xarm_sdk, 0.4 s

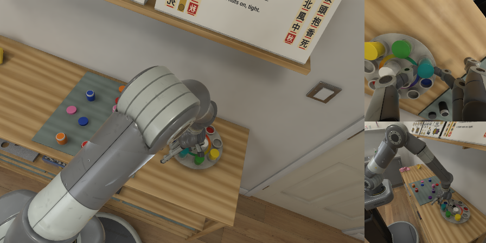R 539 -240 76, -1 0 -100, -56 83 1, 34, tips 0 -29 176, 30 101 174, 0 28 178, -30 95 176. Base. Camera 85 -201 926, 57 1 -82, 29 -94 19
arm.set_servo_cartesian([538.8, -239.9, 75.8, 179.5, -0.4, -145.6])
arm.set_gripper_position(190)
arm.move_thumb(0.0, -29.3, 175.7)
arm.move_index(30.3, 100.7, 174.3)
arm.move_middle(0.0, 28.0, 177.7)
arm.move_ring(-30.3, 95.1, 175.8)
base.move(0.0, 0.0, 0.0)

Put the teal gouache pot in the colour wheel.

arm.set_servo_cartesian([539.0, -240.0, 67.9, 179.5, -0.4, -145.6])
arm.set_gripper_position(108)
arm.move_thumb(0.0, -16.6, 171.8)
arm.move_index(30.3, 100.3, 174.5)
arm.move_middle(0.0, 7.0, 170.7)
arm.move_ring(-30.3, 94.9, 175.9)
